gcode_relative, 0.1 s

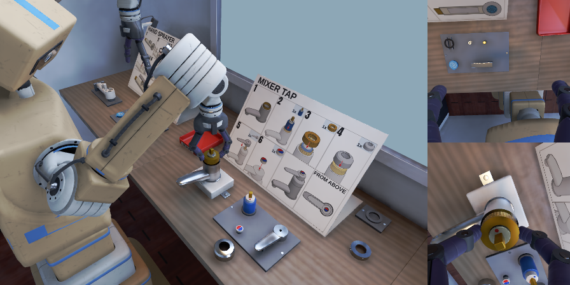R 398 -213 115, 0 0 -100, 90 -43 0, 39, tips 0 -27 145, 0 28 146. L 382 147 271, 0 0 -100, 0 -100 0, 126, tips 0 75 146, 0 -74 147. Base. Camera -17 -727 677, 50 61 -62, 77 -64 0

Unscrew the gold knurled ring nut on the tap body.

T1 G91 G1 X-0.1 Y0.1 Z-0.9 A0.0 B0.0 C0.0 S19.2
T1 M100 (thumb) 0.0 -19.0 6.0
T1 M100 (index) 0.0 27.0 10.0
T2 G91 G1 X-0.3 Y0.1 Z0.1
